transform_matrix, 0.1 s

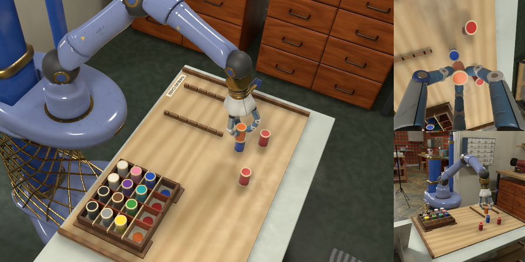R 621 110 141, 15 7 -99, 72 -69 5, 27, tips 0 -22 145, 19 11 145, -19 10 146. Base. Camera 849 -806 1172, -25 61 -75, 90 43 6
matrix: 0.676 0.722 0.146 0.621 0.721 -0.689 0.074 0.110 0.154 0.055 -0.987 0.141; gripper: 0.027; thumb: 0.000 -0.022 0.145; index: 0.019 0.011 0.145; middle: -0.019 0.010 0.146
base: 0.000 0.000 0.000

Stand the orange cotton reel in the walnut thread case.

matrix: 0.678 0.723 0.131 0.603 0.723 -0.689 0.059 0.049 0.133 0.055 -0.990 0.142; gripper: 0.012; thumb: 0.000 -0.003 0.136; index: -0.004 -0.003 0.131; middle: 0.005 -0.003 0.132
